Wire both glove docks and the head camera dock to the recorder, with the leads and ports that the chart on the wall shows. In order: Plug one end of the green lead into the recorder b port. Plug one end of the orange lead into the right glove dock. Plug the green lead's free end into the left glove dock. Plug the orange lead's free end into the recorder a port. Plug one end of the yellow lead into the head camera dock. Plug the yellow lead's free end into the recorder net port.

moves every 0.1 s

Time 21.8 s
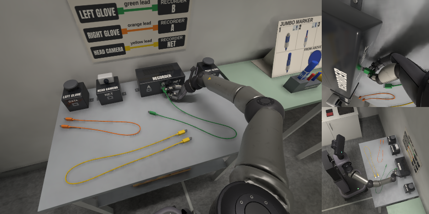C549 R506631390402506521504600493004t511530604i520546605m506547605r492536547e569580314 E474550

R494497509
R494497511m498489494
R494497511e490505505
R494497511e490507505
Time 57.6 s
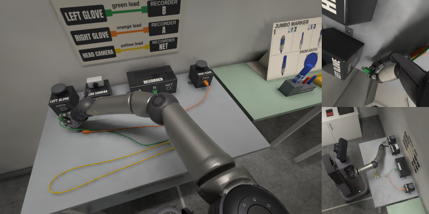C550 R394629346402508518506599492005t512530605i519547605m505548605r492536547e502578316 E474550

R498501506501503501500
R497503508501504502500
R496503509502505502500
R496502510
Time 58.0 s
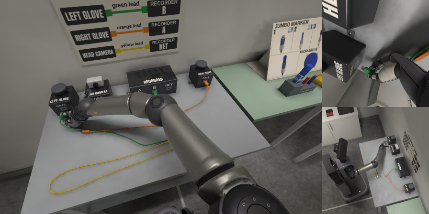C550 R394630349402506521504600493005t512530605i519547605m505548605r492536547e501579316 E474550

R497501509
R498500509
R498500507
R499499507
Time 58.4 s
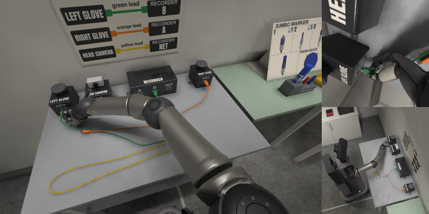C550 R393630352403505523504600493005t512530605i519547605m505548605r492536547e499581315 E474550

R498499505
R499500504
R499500504
R499499503t503512496i499494498m500494497
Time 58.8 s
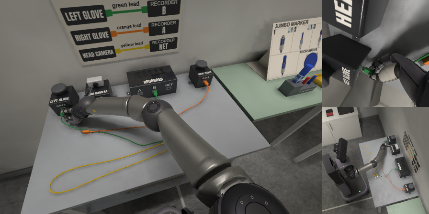C549 R392630353403505523504600493005t511530605i519547605m505548605r492536547e498583314 E474550

hold
hold
hold
R499499503t503514495i499493498m499493497
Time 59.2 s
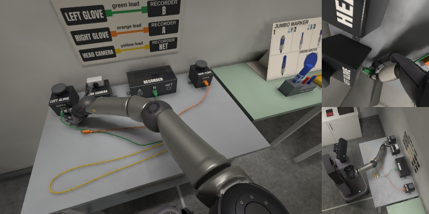C549 R392630354403505523504600493005t511530605i519547605m506548605r492536547e498583314 E474550

R499499504t504521491i498489496m499489495
R499498506t505524489i498488495m499488494
R498498508
R497497510i498487495
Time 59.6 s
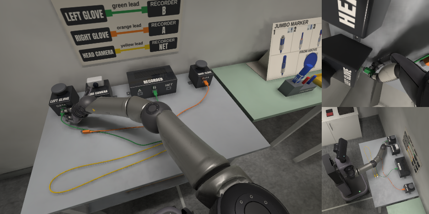C549 R392630354403505522504600493003t511531604i520546605m507548605r492536547e497584314 E474550

R497497512m498487494
R497497513
R497497513
R497497511t508522490i496487494m496486493
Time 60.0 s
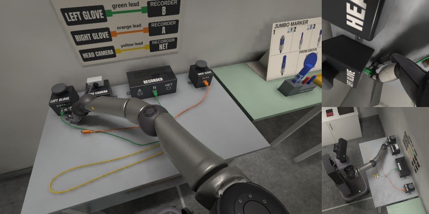C549 R391630356403506522504600493003t509531604i521546606m508548605r492536547e495586313 E474550

R498496511
Rt506523490i497488494m496488494
hold
hold
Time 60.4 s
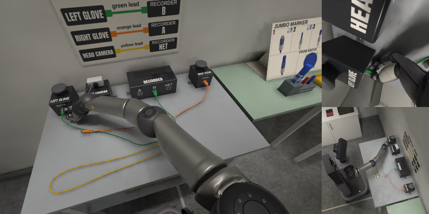C549 R391630357403506522504600493003t507532603i521547605m506548605r492536547e494586312 E474550

hold
R497497507
hold
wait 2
R498497503
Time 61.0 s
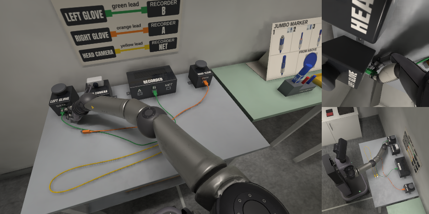C549 R391630357403506522504600493003t506532603i521546605m506548605r492536547e494586312 E474550

R499497499
R500498496
R501498494
hold
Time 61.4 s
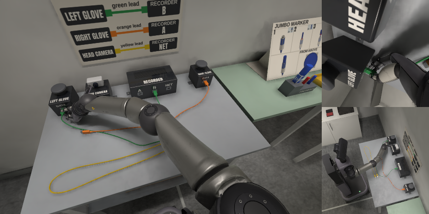C550 R392630356403505523504600493003t508532603i522547605m506548605r492536547e496585312 E474550

hold
hold
hold
hold
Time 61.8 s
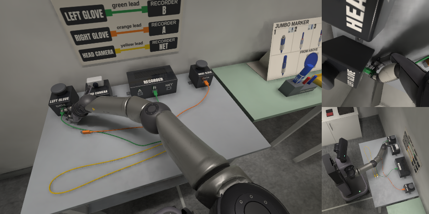C550 R392630355403505523504600493003t509532604i522547605m506548606r492536547e497584313 E474550

R500498497t504517493i496491496m498490495
R500497498t501506498i499497499m499497499
R502497497t500499500i500501500m500501500
R505497496t500498500i501502500m501502500
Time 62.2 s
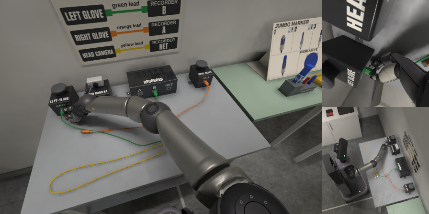C550 R392630355403505523504600493007t509531604i522549606m506550606r492536547e497584313 E474550

R512498495t500496500i500502499m501503499
R520496494t500495500i500503499m500503499
R524486492501498499500t502492500i500508499m500508499r500499504
R525475491504495498500t503494501i499507500m499506500r500498505
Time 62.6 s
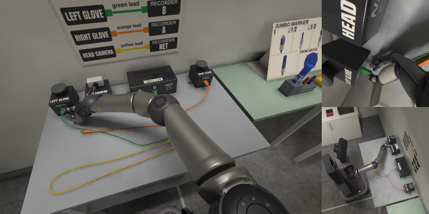C550 R397628354403505523504600494018t510525604i522555605m506556605r492535549e502580317 E474550

R525469489511489494500t503495501m499504500r500498506
R525470488518483491500i498501501m499500500r500499505
R525476487524479487500
R524483487527478484500t501500500i499500500r500500502
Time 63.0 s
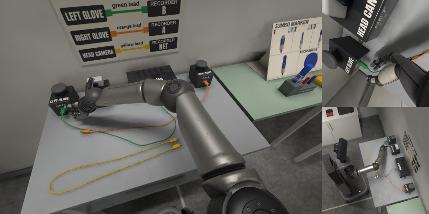C550 R405620350401512508513598513024t512521605i520557606m505558605r492534554e511570320 E474550

R522490487530478483500r500500501
R521494487531480482500r500500501
R521497487532481482500
R520498487532482482500
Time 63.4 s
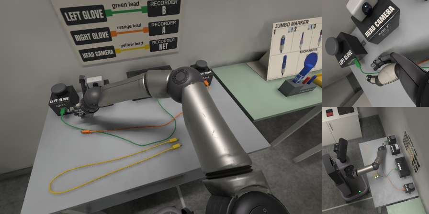C550 R411618346405530494523585547023t512521604i520557605m505557605r492534555e515560320 E474550

R520499486532482481500
R519500486532482481500
R519500486532482481500
R520501486532482482500
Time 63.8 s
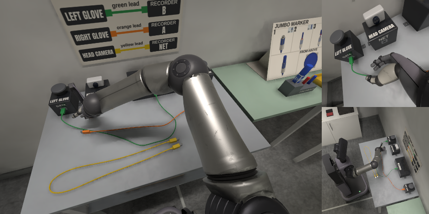C550 R418619342414551490526559577023t512521604i520557605m505557605r492534555e514551318 E474550

R520501486531481482500
R521502485531480483500
R521503485530479483500
R520505485528478483500
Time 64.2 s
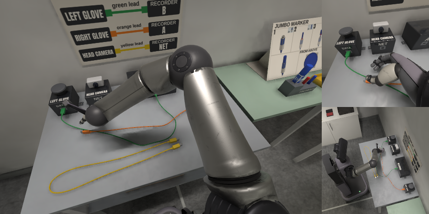C550 R425621338427568493515526595023t512521605i520557605m505557605r492534555e514544315 E474550

R517506487525478485500
R514507489520480487500
R510508492515484490500
R507508495510488493500
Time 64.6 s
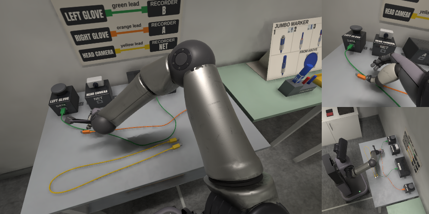C550 R429623335439579495497505600023t512521605i520557605m505557605r492534555e514541313 E474550

R503506497506492496500
R502505498
hold
hold
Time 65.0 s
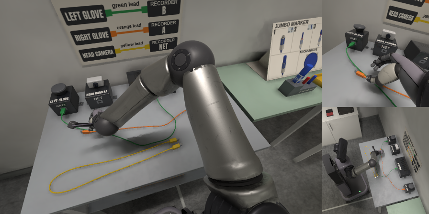C550 R430625335441581495492501600023t512521605i520557605m505557605r492534555e514541313 E474550

hold
hold
R495506499501499499500
R489512500501499498500
R484520500501498498500
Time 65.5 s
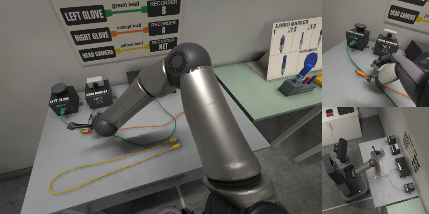C550 R428627335442581495491500600023t512521604i520557605m505557605r492534555e513542314 E474550

R482525500
R484525500500499499500
R487523499
R491518499
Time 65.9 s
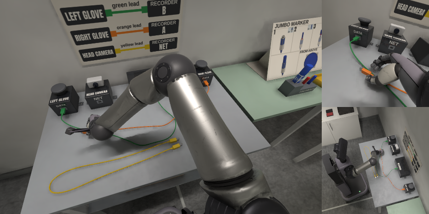C550 R424635335443582494490501600023t512521605i520557605m505557605r492534555e507548314 E474550

R494513499
R497508499
R499504499
hold
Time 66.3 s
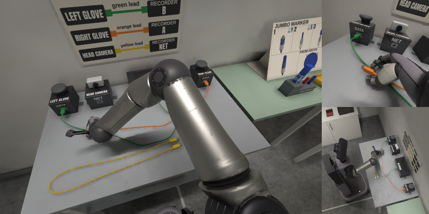C550 R423637335443582494490500600023t512521605i520557605m505557605r492534555e505551314 E474550

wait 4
R500500500
hold
hold
Rt500505500i500496500m500495500
hold
Rt500505500i500496500
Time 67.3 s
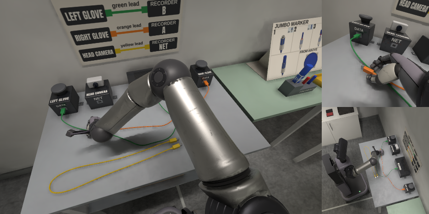C550 R423638335443582494490500600016t513525605i520554605m505553605r492534555e505552314 E474550

Rt500505500i500495500m500495500
Rt500504500m500495500
Rt500504500i500495500m500495500
Rt500505500i500495500m500495500
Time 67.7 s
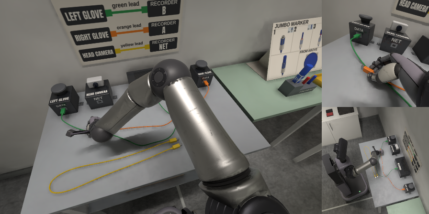C550 R423637335443582494490500600008t513529605i520550605m506549606r492534555e505552314 E474550

Rt500500499i500495500m500494500
Ri499500500
R499500498t500503499i499498499m499498499
Rt501511497i499496498m499496497r500500499
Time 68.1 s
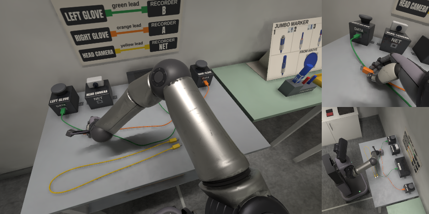C550 R423637335443582494490500600007t513528605i520548605m506547606r492534555e505551314 E474550

R499499498t501518495i499492497m499493496r500500497
R500498499t502521492i498490496m499491495
R500496499t501515495i499493498m499493497
R500491499r500500498
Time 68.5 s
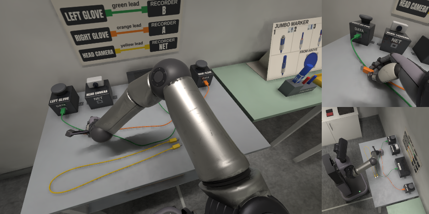C550 R423637335443582494490501600005t513530604i520548605m505547605r492534553e505551314 E474550

R500484499r500500498e505490499
R500477499r500500498
R499472499
R499471499r500500498
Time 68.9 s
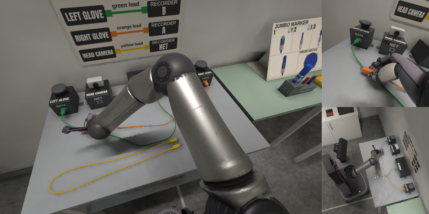C550 R423631335443582494490501600004t512530604i521547606m505547606r492534550e506548313 E474550

R499473499
R500479499
R500485499r500501498
hold
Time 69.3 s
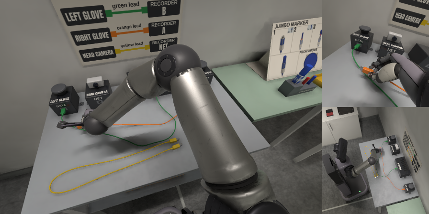C550 R423625335443582494490501600004t512530604i521547606m505547606r492534548e508542312 E474550

hold
R500498500
Rr500501499
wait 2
R502497500498504502500
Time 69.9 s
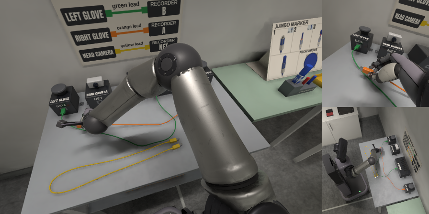C550 R423624335443582494490501600004t512530604i521547606m505547606r492536547e508542311 E474550

R506495502495508504500t501512496i498494498m500494497r500501500
R513494505491513507500t501511497
R519493509488516510500t501510497i498495498m500495498
R526494513484519512500i499495498
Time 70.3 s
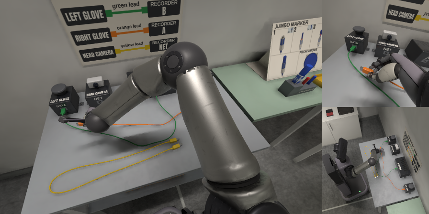C550 R426623336438578494501507600005t512530605i520548606m505547606r492537547e512541313 E474550

R532495516481521514500
R535497518478522515500t501510497
R537498519477522516500
R536499519475521516500i499496499
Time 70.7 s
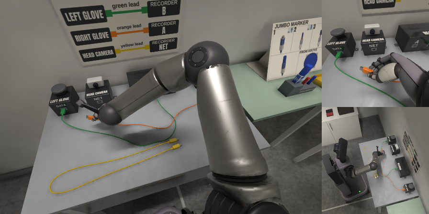C550 R435621342425566495519530593005t512530605i520548605m505547606r492537547e524543317 E474550

R536500518475520516500t501509497
R536501517474519516500m500496498
R536501516474518516500r500499501
R536502515474518515500e545512500
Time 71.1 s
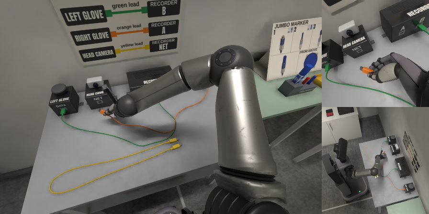C550 R446621347414551495530557576005t512530605i520548606m505548606r492536547e538547319 E474550

R536502514473518515500
R536503513473518515500
R536504513473518515500
R537505514474518515500
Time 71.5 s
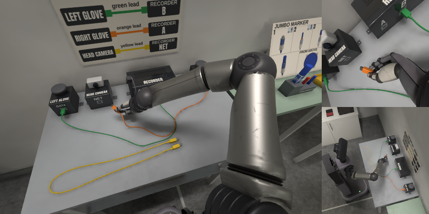C550 R456622352407536500531581551005t512530604i520548606m505548606r492536548e550550318 E474550

R537505514474519515500
R539506514475520514500
R539507513475521513500
R540509515476521512500
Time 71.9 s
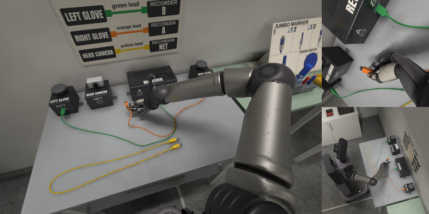C550 R468623356403523512525595521005t512530604i520548606m505548606r492536548e562556315 E474550

R538510517477522511500
R532510521480520510500
R524510523484517507500
R514509522490511505500
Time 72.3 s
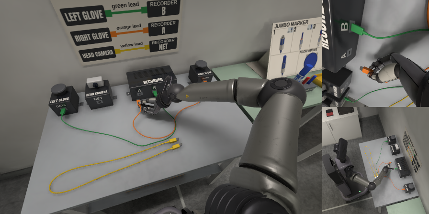C550 R478626363406517528516599495005t512530604i520548606m505548606r492536548e570563312 E474550

R507507519
R502505514498503501500
R500503510
hold
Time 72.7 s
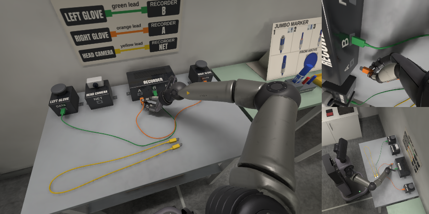C550 R480628368407516533513599489005t512530604i520548606m505548606r492536548e569566313 E474550

R499500503
R499500501
hold
hold
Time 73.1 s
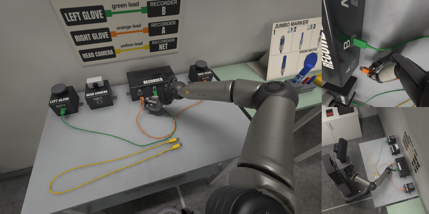C550 R480628369407516533513598489005t512530604i520548606m505548606r492536548e569566313 E474550

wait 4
R499499499
hold
hold
R498500502500499499500
R496501506500498499500
R495503509500497498500
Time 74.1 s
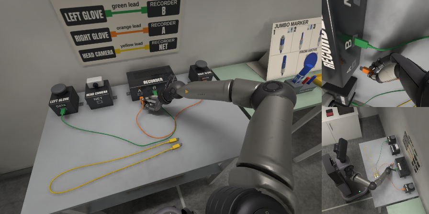C550 R479629370407517532514598489005t512530604i520548606m505548606r492536548e568566314 E474550

R495504511500497498500
R496503511
R496501510
R497500509
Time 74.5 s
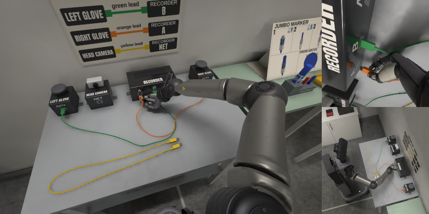C550 R478630374406518530516598489005t512530604i520548606m505548606r492536548e565568316 E474550

R497499507
R498499506
R498499505
R498499504500499500500
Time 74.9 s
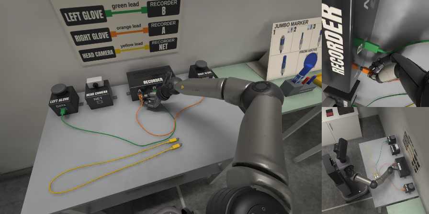C550 R478630376406518530516598489005t512530604i520548606m505548606r492536548e564568317 E474550

R498499504
Rt500510497i499495498m500494497
R498499503t501512496i499494498r500501499
hold
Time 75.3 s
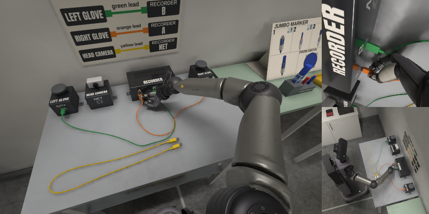C549 R478630376406518529516598489005t512530604i520548606m505548606r492536547e563569317 E474550

hold
R498499503t502514496i499494498m500492497
R497499504t503521492i498490496m500489495r500499501
R497498506t504524490i498489495m499488494
R496497508t504524489i498488495m499487493
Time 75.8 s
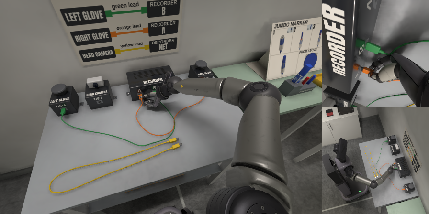C549 R477630377406519529516598489004t511531604i520547605m506548606r492536547e563569318 E474550

R495497510i498489495r500500499
R494496512
R493496514
R493496514
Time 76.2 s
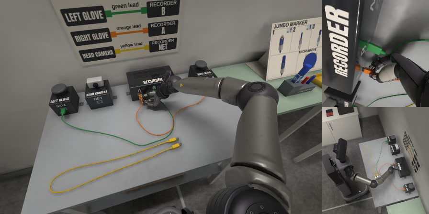C549 R477630378406519529516598488003t509533604i521548605m507549606r492536547e561570319 E474550

R493496514
R493496514
hold
hold
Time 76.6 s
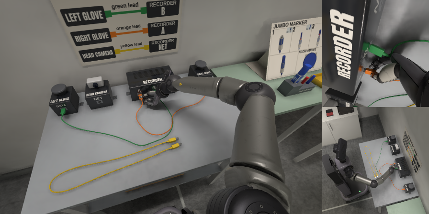C549 R477630380406519529516598488002t506535602i522548605m507550606r492536546e560570319 E474550

hold
hold
R494494505
R495494501
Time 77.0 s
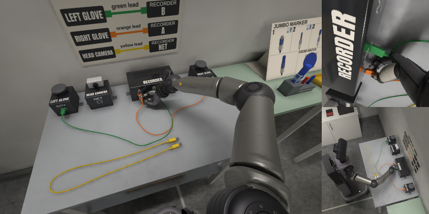C549 R477630380406519529516598488001t505536602i522548606m507551607r492536546e560570319 E474550

R496494498500501500500
R497494497498502499500
R496494497495502498500
R496494498494502498500
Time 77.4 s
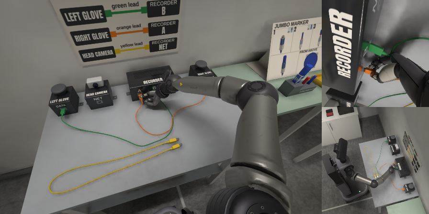C550 R477630378407520530516598486002t507535603i522549606m507551607r492536546e561569318 E474550

R496494499494501498500t507520492i495486495
R496494501495501498500
R496495503496500499500
R495495505497500499500
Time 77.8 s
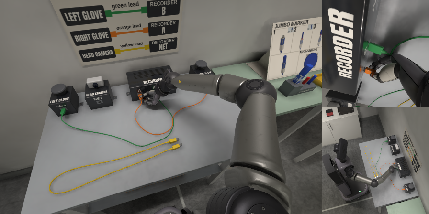C550 R477629378408524530518596479003t507535603i520550606m507551607r492536546e560568318 E474550

R495495507498500499500
R495495509498500499500
R495495509498500499500
R495496510
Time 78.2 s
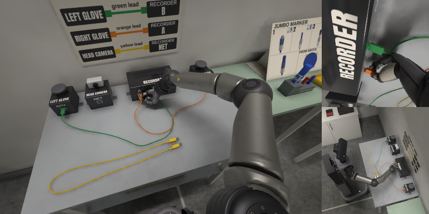C549 R477629379408526529519595475002t505535603i520550606m507551607r492536546e558568320 E474550

R494496510
R494496510500500500500
hold
hold
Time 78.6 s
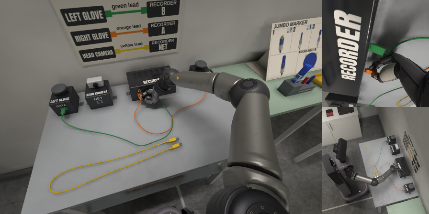C549 R476629380408527528520594473002t504536602i520550606m507552607r492536546e556569320 E474550

hold
hold
hold
R496495507
